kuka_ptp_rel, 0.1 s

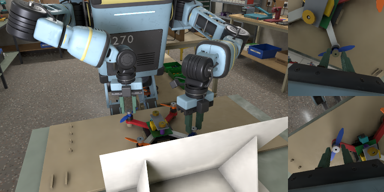R joints 120 25 -119 120 -96 64 -72, 369 -95 80, 0 0 -100, 24 97 0, 31. L joints 93 18 -80 77 72 -90 72, 551 86 79, 1 0 -100, -25 97 0, 31. Torso joints 454. Base. Camera 1126 -220 525, -87 21 -45, 26 96 -4

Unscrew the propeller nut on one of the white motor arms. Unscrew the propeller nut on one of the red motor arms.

R: PTP_REL {A1 -0.52, A2 0.43, A3 0.67, A4 0.19, A5 -0.32, A6 0.56, A7 11.99}
L: PTP_REL {A1 0.42, A2 -0.28, A3 -0.68, A4 -0.47, A5 0.57, A6 0.13, A7 -11.56}
